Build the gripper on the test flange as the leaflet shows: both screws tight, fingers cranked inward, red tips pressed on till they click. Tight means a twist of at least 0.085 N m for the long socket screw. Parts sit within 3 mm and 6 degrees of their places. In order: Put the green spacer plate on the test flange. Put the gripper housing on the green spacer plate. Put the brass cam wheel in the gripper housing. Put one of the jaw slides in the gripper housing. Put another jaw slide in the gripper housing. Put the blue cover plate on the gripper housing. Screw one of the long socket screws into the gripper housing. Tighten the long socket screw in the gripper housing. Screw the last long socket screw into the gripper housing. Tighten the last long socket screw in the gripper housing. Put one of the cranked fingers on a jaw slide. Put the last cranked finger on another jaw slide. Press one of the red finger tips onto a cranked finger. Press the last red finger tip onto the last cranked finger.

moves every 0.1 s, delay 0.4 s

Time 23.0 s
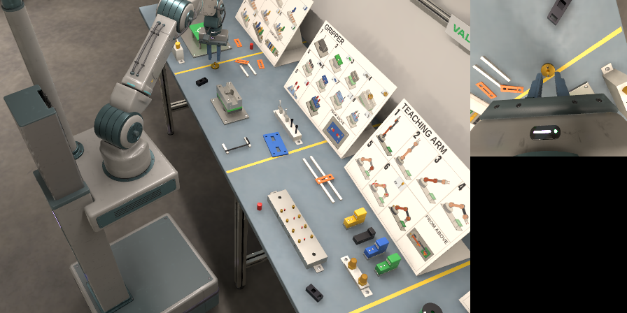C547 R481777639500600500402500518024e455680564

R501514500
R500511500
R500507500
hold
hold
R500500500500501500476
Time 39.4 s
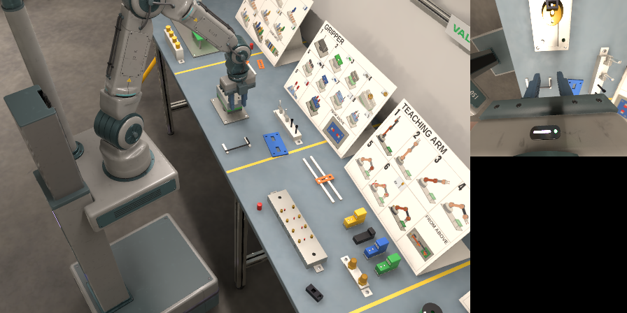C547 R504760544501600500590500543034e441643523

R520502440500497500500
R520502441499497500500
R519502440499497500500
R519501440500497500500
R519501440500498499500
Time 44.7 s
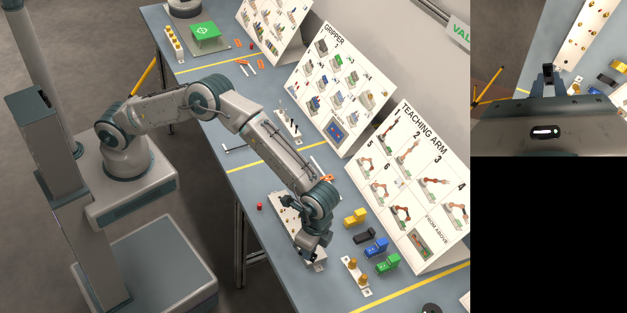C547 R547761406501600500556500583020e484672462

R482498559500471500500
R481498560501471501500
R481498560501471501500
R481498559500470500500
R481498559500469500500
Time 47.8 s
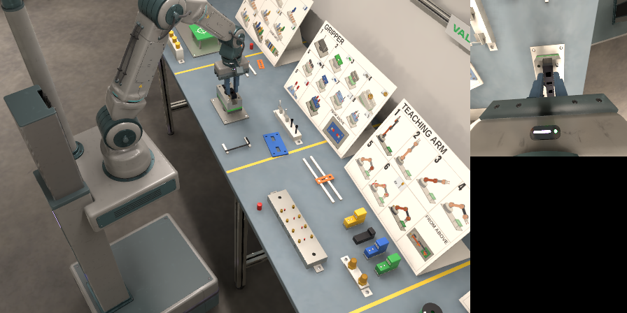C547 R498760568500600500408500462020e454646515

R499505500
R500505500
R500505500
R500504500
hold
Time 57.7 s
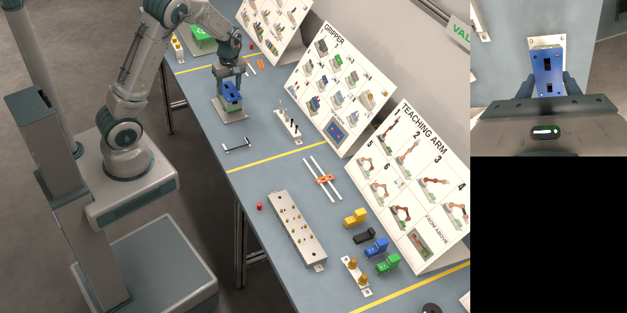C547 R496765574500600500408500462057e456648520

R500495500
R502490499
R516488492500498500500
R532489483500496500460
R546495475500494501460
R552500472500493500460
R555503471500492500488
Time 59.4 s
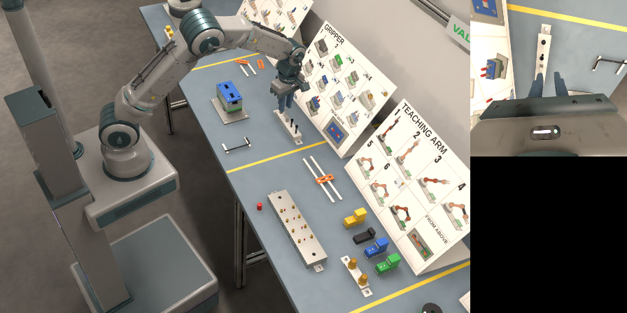C547 R546763546499600500420500440022e480661507

hold
R500502500
R500507500
R500513500
R500514500
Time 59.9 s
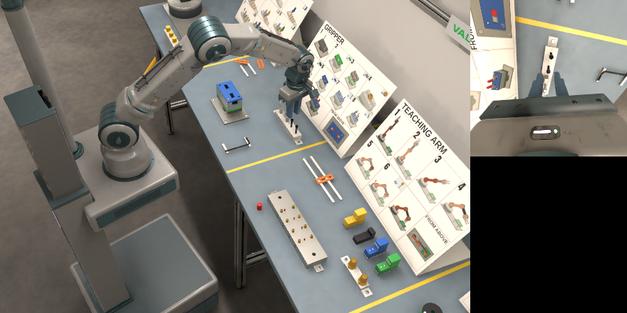C547 R551766543500600500421500439022e484665506

R500512500
R500508500
hold
hold
R499500500500500500478
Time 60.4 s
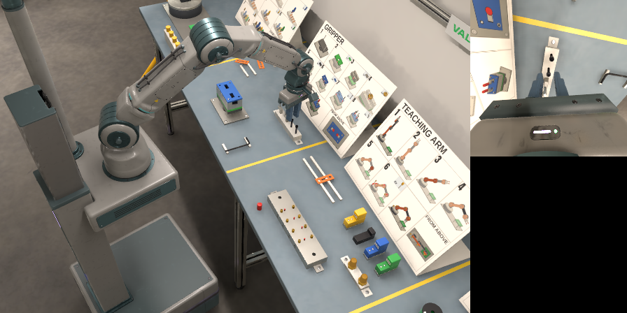C547 R551771543500600500421500439022e485666506

hold
hold
hold
hold
hold
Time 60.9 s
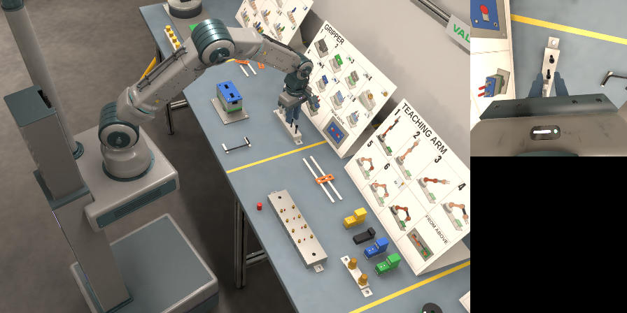C547 R551773543500600500421500439014e486667506

R500487500
R499472501500499500500
R492455505500494500500
R482449510500488500500
R466458519500481500500
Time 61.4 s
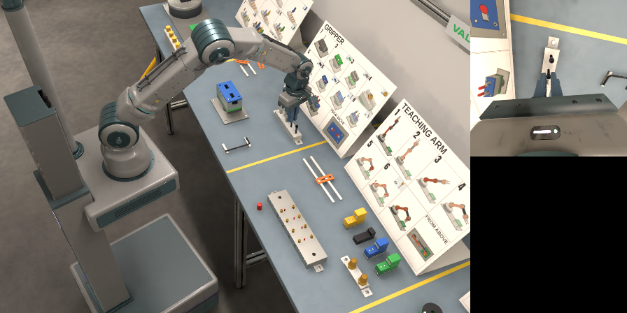C547 R551773543500600500421500439008e486667506

R452474526500476500500
R445486531500472500500
R443492533500470500500
R443495533500468501500
R443496532499468501500
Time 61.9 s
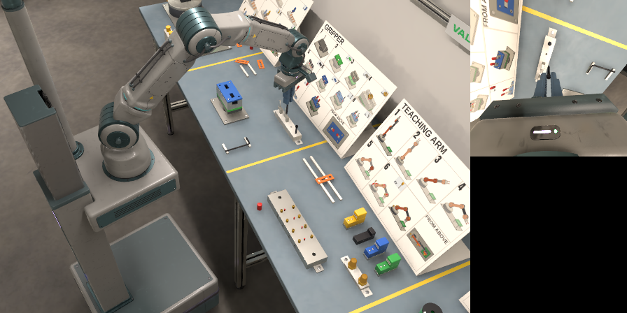C547 R544753548500600500432500427008e475657505

R443495532500469500500
R443495532500471500500
R446496530500475501500
R453498527500479501500
R466503520500486501500
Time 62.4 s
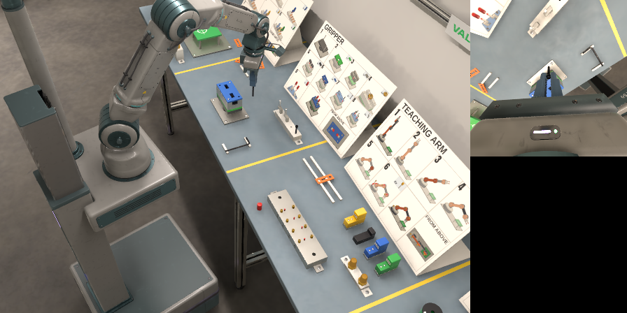C547 R514748565500600500480500402008e462648507

R478508512500492500500
R490508506501496500500
hold
R500500500
hold
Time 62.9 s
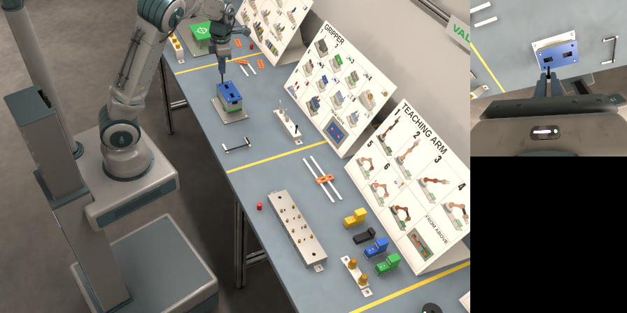C547 R488746580500600500523500403008e454645511

hold
hold
R501500500
R502501500
R503502501
R504502501
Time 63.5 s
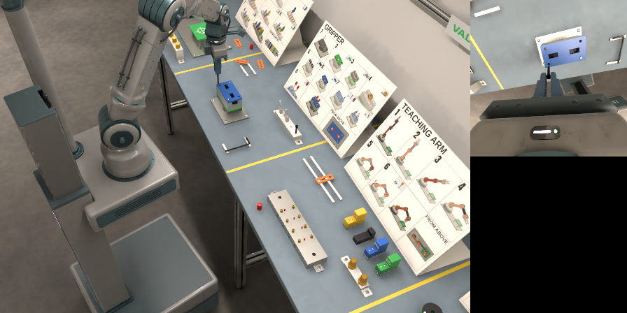C547 R486748582500600500526500403008e455645512

R503503501
R501504500
R500505500
R500506500
R500506500
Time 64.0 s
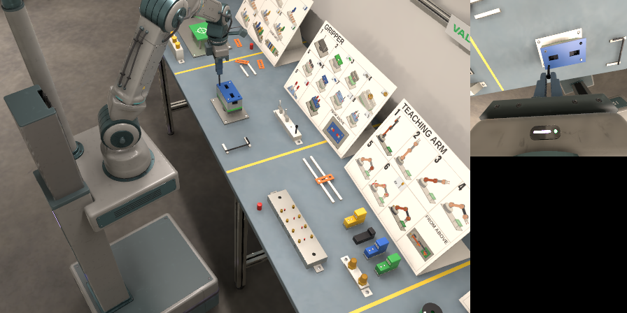C547 R487749582500600500526500403008e456646512

R500506499
R500505499
R500505500
R500505500
R500506500
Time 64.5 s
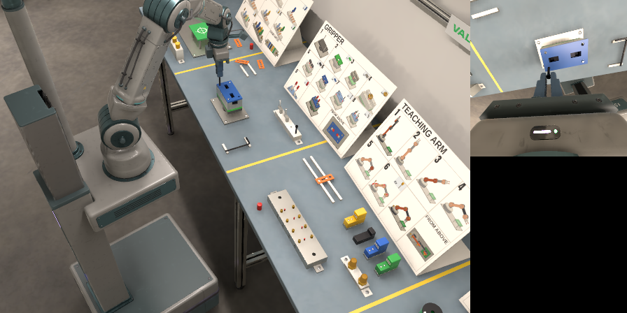C547 R487752582500600500526500403008e457647513

R500506500
R500506500
R500505500
R500505500
R500506500
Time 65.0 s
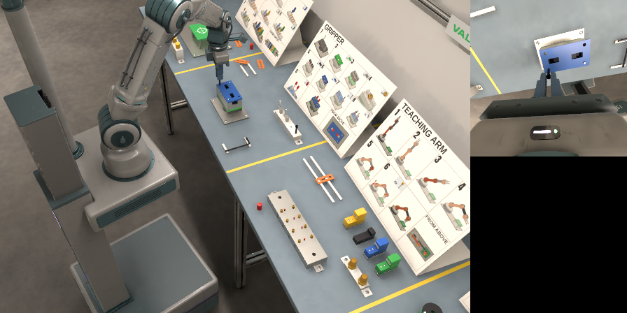C547 R487755582500600500526500403008e458647514

R500506500
R500505500
R500505500
R500506499
R500506499
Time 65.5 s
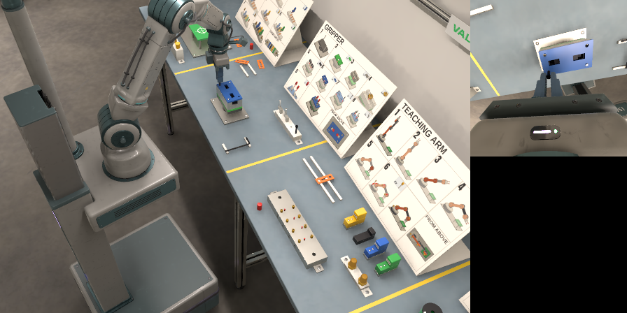C547 R487758582500600500526500403008e460648515

R500505500
R500505500
R500504500
R500502500
R500500500
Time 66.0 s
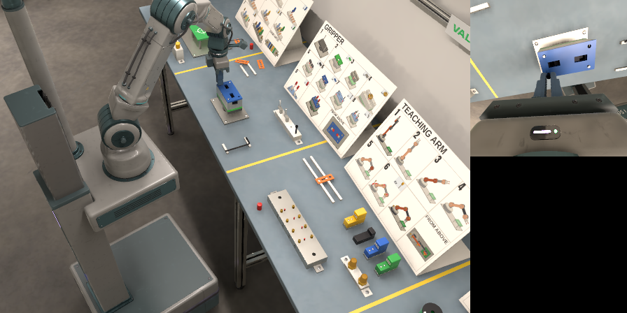C547 R487761582500600500526500403008e461649516

hold
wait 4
R500500500500525500500
R500501500500549500500
R500501500500560501500
R500501500500560501500
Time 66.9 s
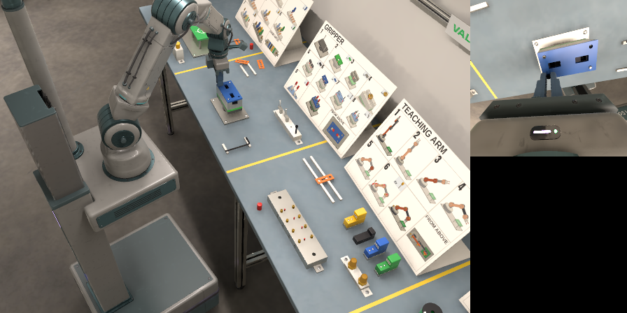C547 R487762582500600500526500403008e462650516

R500500500500560500500
R500500500500560500500
R500500500500560501500
R501500500500560501500
R501500500500560500500
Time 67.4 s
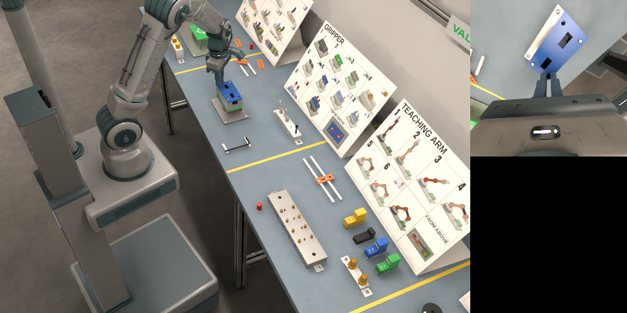C547 R487762582500600501450500413008e456648520

R501500500500560500500
R500500500500560501500
R500500500500560501500
R500500500500560500500
R500500500500560500500
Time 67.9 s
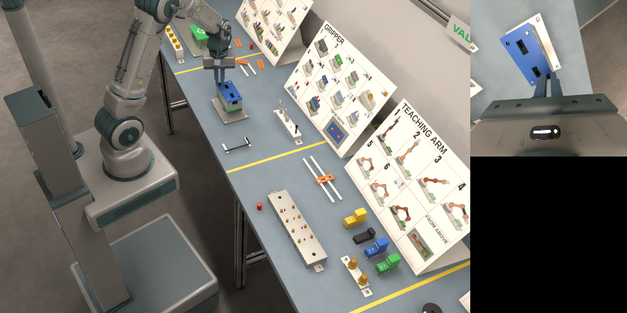C547 R487762582500600500400500505008e450647525

R501500500500560500500
R501500500500560501500
R501500500500560501500
R501500500500560500500
R501500500500560500500
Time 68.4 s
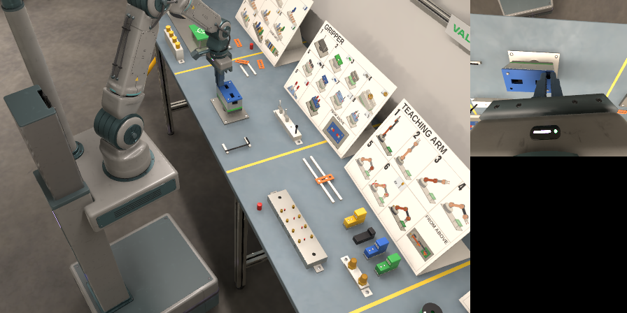C547 R487763582500600500459500591008e444647530

R501500500500561500500
R501500500500561500500
R501500500500560500500
R501500500500560500500
R501500500500560500500
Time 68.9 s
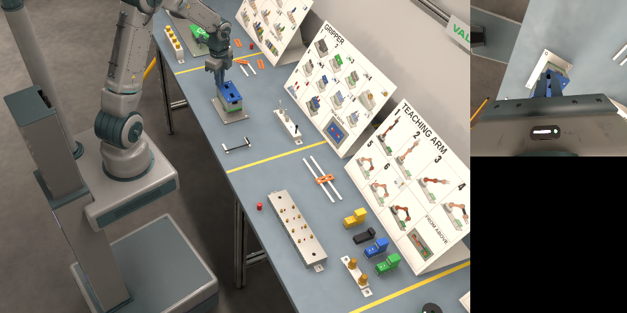C547 R487763582499600500563501578008e439647535

R501501500500560500500
R501501500500556500500
R501500500500536500500
hold
hold
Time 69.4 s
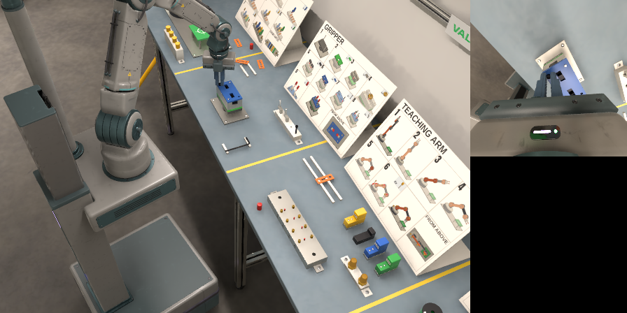C547 R487763582499600500598501479008e432648540

hold
R501502500500500500510
R501503500500496500508
R501503500499475500500
R500501500500452499500
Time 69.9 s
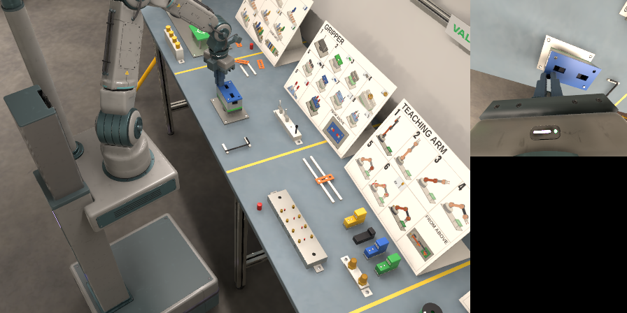C547 R487763582500600500573500432008e429650543

R500499500500441499500
R499499499500439500500
R499500500500439500500
R500500500500439500500
R500500500500439499500
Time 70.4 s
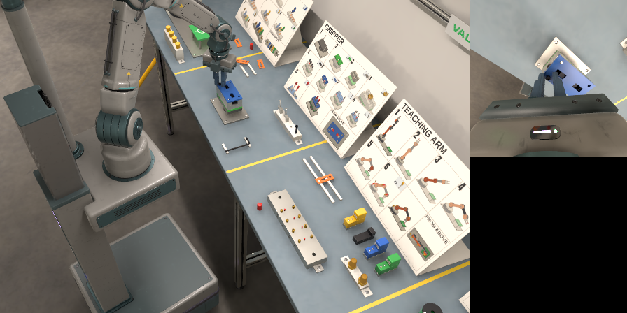C547 R487763582500600500596500471016e431649542

R500500500500439500500
R500500499500439500500
R501499500500439500500
R500500500500439500500
R500500500500439500500
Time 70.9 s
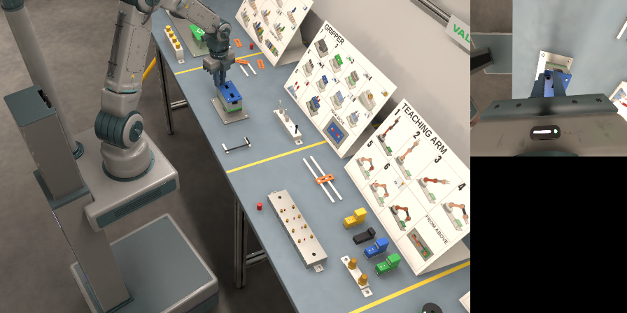C547 R487763582500600500568500573016e438648536

R500500500500439500500
R500500500500439499500
R499500500500439499500
R499500500500439500500
R500500499500439500500
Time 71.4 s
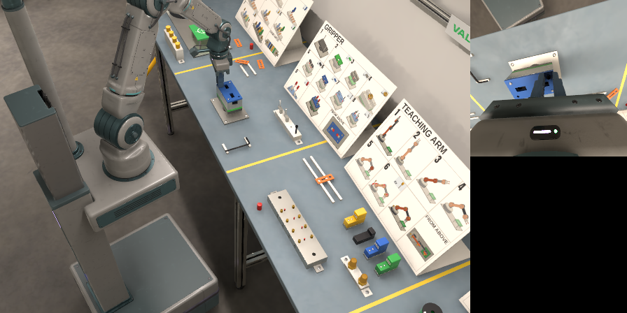C547 R487763582500600500464500593016e444647531

R501500499500439500500
R500500500500439500500
R500500500500439499500
R500500500500439499500
R499500500500439500500
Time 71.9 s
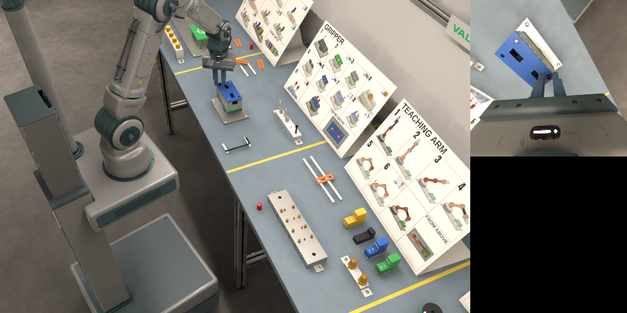C547 R487763582500600500400500509016e450647526

R500500500500440500500
R500500500500440500500
R500500500500439499500
R500500500500439499500
R500501500500439500500
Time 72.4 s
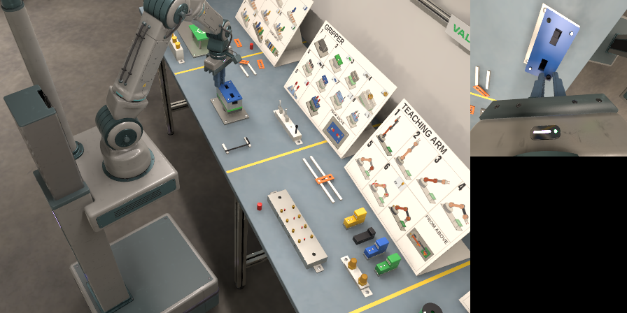C547 R487763582500600500448500414016e456648521

R500500500500443500484
R500500500500464500500
R500500500500486500500
hold
R499500500500504500500
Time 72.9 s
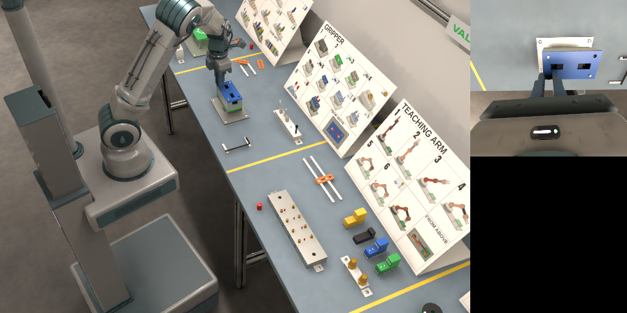C547 R487763582500600500554500416016e464651515

R500500500500525500500
R500500500500547500500
R500500500500558500500
R500500500500559500500
R500500500500559500500
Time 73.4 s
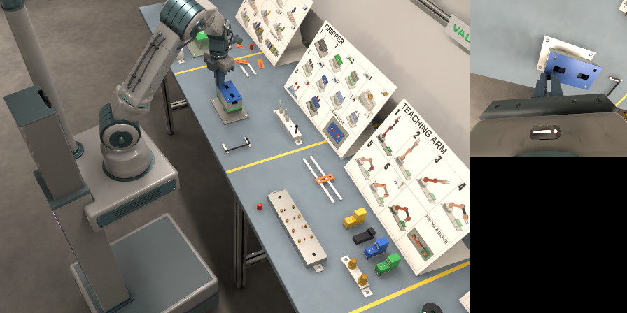C547 R487763582500600500567500425009e467652514

R500500500500560500500
R500500500500560501500
R500500500500559501500
R500500500500559500500
R500500500500560500500
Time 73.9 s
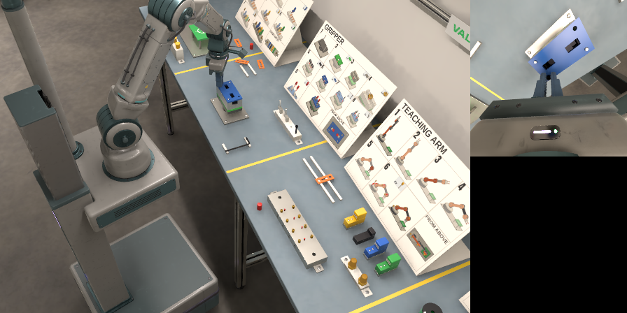C547 R487763582500600500469500405009e459649519

R500500500500560500500
R500500500500560500500
R500500500500559500500
R500500500500559500500
R501500500500560500500
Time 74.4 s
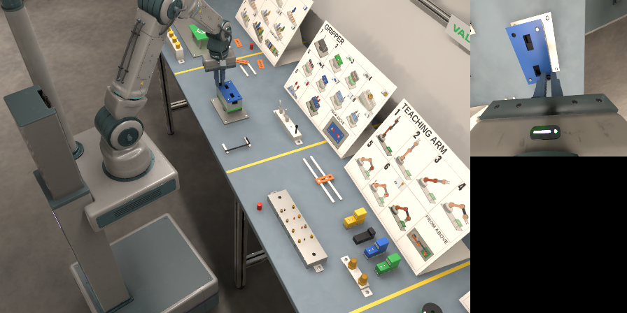C547 R487763582500600500401500484009e452648524

R501499500500560500500
R501499500501559500500
R501500500501559500500
R501500500500560500500
R501500500500560501500
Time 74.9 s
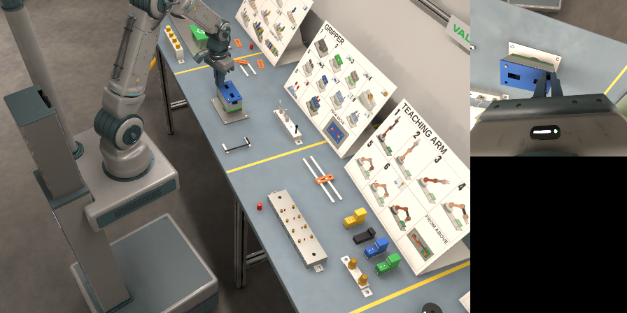C547 R487764582500600500440501580009e446647529

R501500500500559500500
R501500500500559500500
R501500500500560500500
R501500500500560500500
R501500500500560500500
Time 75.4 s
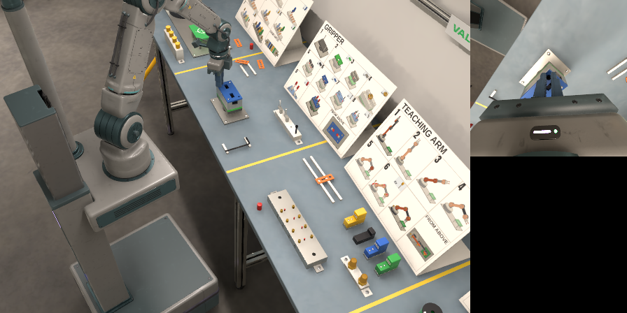C547 R487764582500600500543500590009e441647534

R501500500500559500500
R501500500500559500500
R501500500500556500500
R501500500500536500500
hold
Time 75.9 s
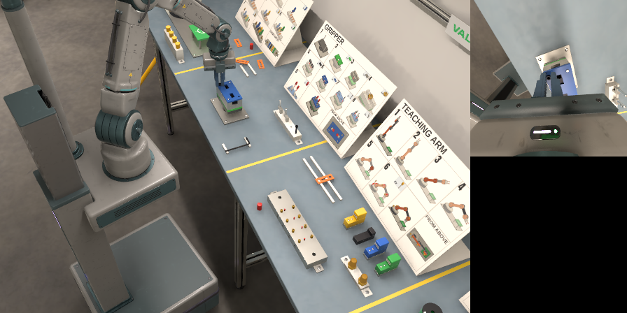C547 R487764582500600500600500503009e435648539

hold
hold
R501499500500500500510
R501499500500500500507
hold
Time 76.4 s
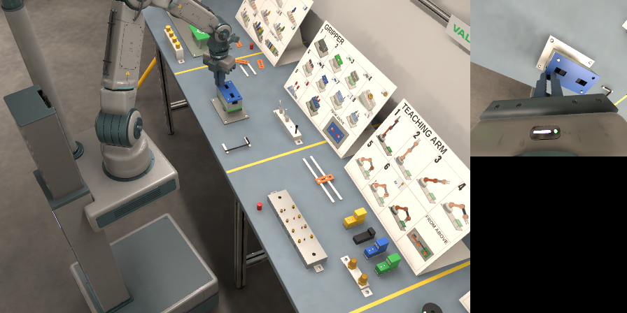C547 R487764582500600500582500442009e430650543

hold
R499500499500486500500
R499500499500462500500
R500500499500445499500
R501500500500440499500
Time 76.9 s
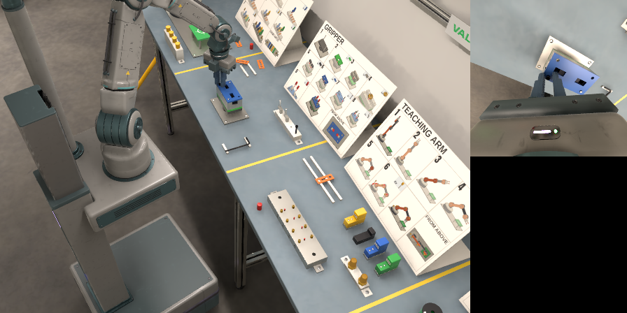C547 R487763582500600500582500442016e430650543

R500499500500439500500
R500499500500439500500
R500500500500439500500
R500500500500439499500
R500500500500439499500
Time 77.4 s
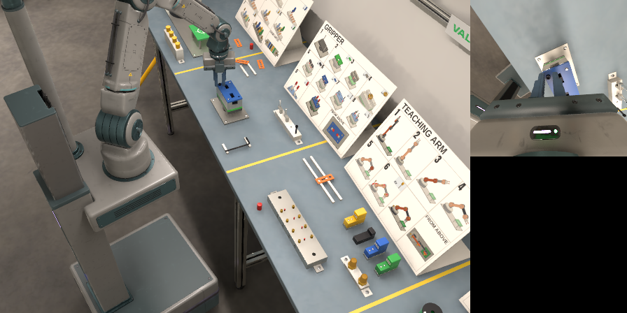C547 R487763582500600500598500518016e434648539

R500500500500439500500
R500500500500439500500
R500500500500439500500
R499500500500439500500
R500500500500440500500
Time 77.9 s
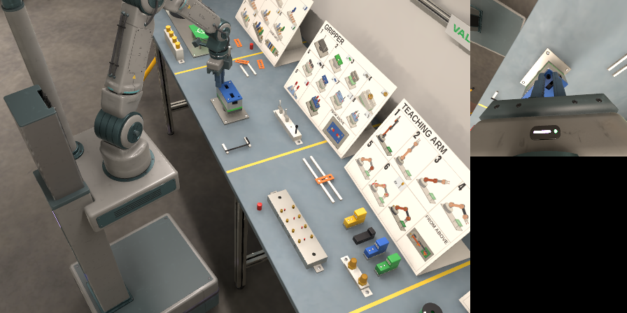C547 R487763582501600500527500596016e440647534

R500500500500440499500
R500500499500439499500
R500500499499439500500
R500500500499439500500
R500500501500439500500
